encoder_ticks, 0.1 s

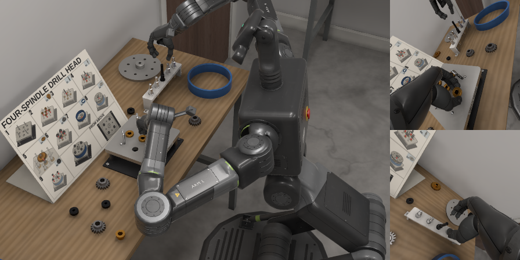R joints 141 61 -112 125 -101 82 -104, 463 -257 168, 0 0 -100, 97 -23 0, 35, tips 15 21 124, 23 72 125, 6 72 125, -10 40 66, -21 39 59. L joints 90 50 -70 133 77 -70 28, 391 76 82, 1 0 -100, -57 82 -1, 20, tips 14 -28 124, 24 -62 126, 6 -63 125, -10 -43 56, -22 -42 51. Torso joints 184. Camera -45 1357 1391, 17 -71 -68, -97 -23 0
3651,2745,778,3470,895,2976,861,35,15,21,124,23,72,125,6,72,125,-10,40,66,-21,39,59,3072,2612,1250,3556,2919,1250,2371,20,14,-28,124,24,-62,126,6,-63,125,-10,-43,56,-22,-42,51,184

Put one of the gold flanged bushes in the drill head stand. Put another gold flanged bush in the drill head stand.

3651,2745,778,3470,895,2976,861,35,15,22,125,23,72,125,7,72,125,-10,40,66,-21,39,59,3071,2613,1249,3557,2917,1251,2371,5,15,-36,122,24,-58,124,6,-60,124,-10,-42,56,-21,-41,52,184
